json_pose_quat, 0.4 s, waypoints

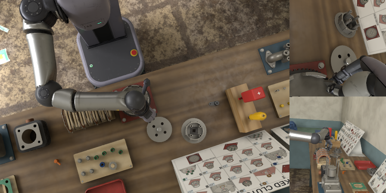R 489 91 70, -24 -20 -95, 81 51 -31, 0, tips 12 34 104, 17 45 105, 6 45 105, -10 38 102. Base. Camera 548 71 1122, -11 3 -99, 30 95 0
{"arm": {"position": [0.489, 0.091, 0.070], "rotation": [0.059, -0.475, -0.866, 0.145], "gripper": 0.000, "thumb": [0.012, 0.034, 0.104], "index": [0.017, 0.045, 0.105], "middle": [0.006, 0.045, 0.105], "ring": [-0.010, 0.038, 0.102]}, "base": [0.000, 0.000, 0.000]}

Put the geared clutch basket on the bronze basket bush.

{"arm": {"position": [0.488, 0.091, 0.069], "rotation": [0.062, -0.474, -0.866, 0.148], "gripper": 0.002, "thumb": [0.013, 0.031, 0.104], "index": [0.017, 0.047, 0.106], "middle": [0.007, 0.048, 0.105], "ring": [-0.010, 0.041, 0.102]}}
